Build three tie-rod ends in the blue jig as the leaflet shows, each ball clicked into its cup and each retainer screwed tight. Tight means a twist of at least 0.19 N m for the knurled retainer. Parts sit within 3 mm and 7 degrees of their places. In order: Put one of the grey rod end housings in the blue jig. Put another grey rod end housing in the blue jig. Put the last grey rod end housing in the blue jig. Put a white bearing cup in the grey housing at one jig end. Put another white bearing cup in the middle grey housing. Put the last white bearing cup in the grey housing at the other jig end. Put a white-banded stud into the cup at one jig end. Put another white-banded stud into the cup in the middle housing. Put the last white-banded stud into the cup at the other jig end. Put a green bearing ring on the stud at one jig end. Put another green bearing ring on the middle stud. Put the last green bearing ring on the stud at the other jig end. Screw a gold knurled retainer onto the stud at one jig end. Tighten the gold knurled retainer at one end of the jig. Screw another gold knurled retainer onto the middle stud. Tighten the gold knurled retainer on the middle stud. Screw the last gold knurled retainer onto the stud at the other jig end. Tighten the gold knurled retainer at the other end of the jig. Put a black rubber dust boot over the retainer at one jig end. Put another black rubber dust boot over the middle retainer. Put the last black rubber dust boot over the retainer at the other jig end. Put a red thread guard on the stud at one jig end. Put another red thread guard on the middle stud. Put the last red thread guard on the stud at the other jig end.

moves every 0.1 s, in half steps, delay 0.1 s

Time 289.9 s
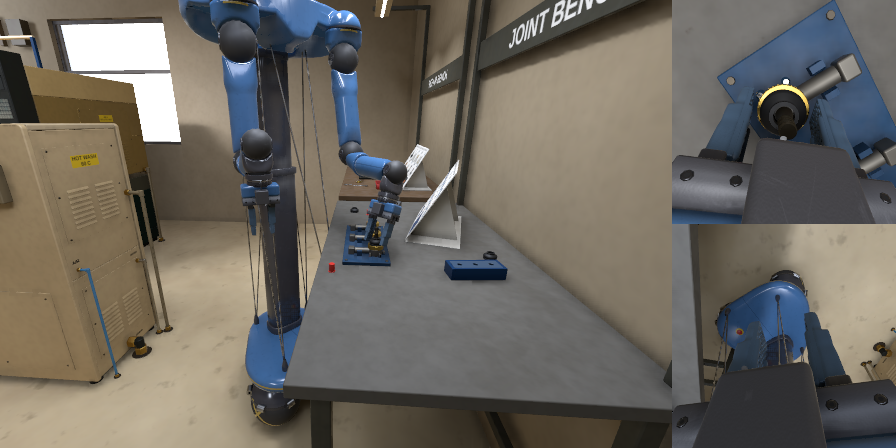C518 R452571447500600500406500466038e425532519 L533591480473593474431500572054e516530568

L500448500
L499422502
L499418502
L498438499
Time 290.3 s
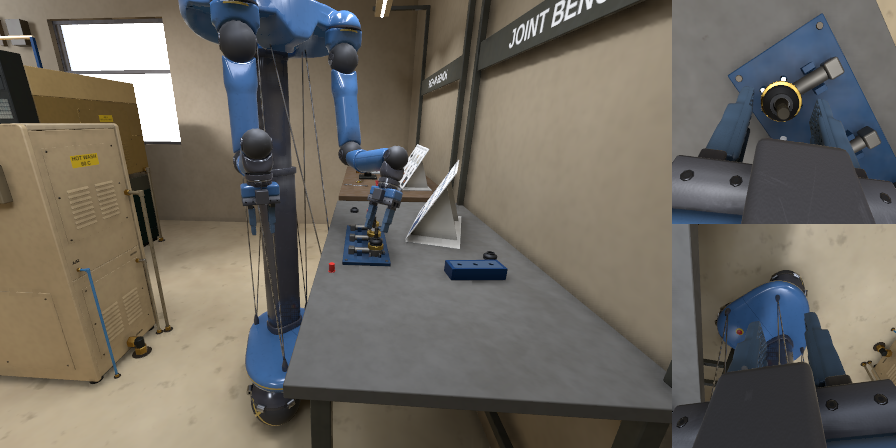C518 R452571447500600500406500466038e425532519 L533578480474593473430501572054e516530569

L500464497
L500486500
hold
hold
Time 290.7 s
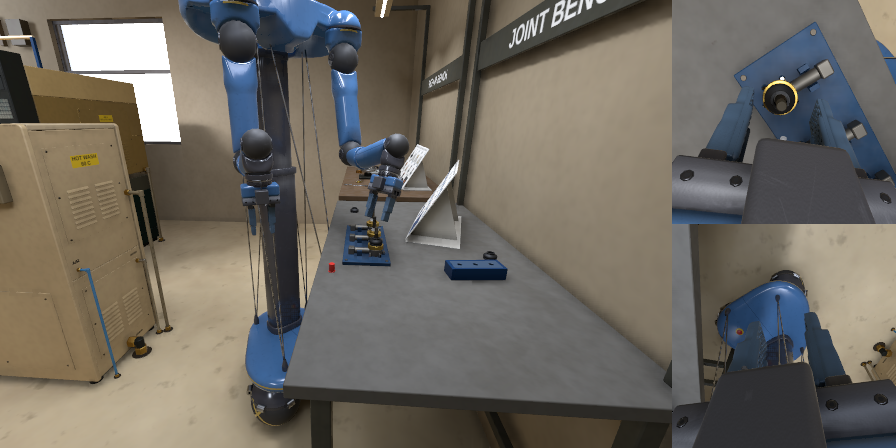C518 R452571447500600500406500466038e425532519 L532571480473593474431500572054e516530568

hold
B504496500
B511488501
B519479501
B525472502
